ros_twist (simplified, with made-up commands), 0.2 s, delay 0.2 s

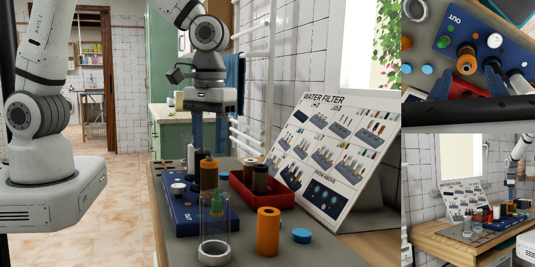R 467 -125 170, 0 1 -100, -69 73 1, 53. Base. Camera 422 -761 309, 4 98 -18, 100 -4 0

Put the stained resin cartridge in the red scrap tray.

twist: {linear: {x: 0.000, y: 0.000, z: 0.000}, angular: {x: 0.00, y: 0.00, z: 0.00}}
gripper: {position: 0.053}
cmd_vel: {linear: {x: 0.000, y: 0.000}, angular: {z: 0.00}}
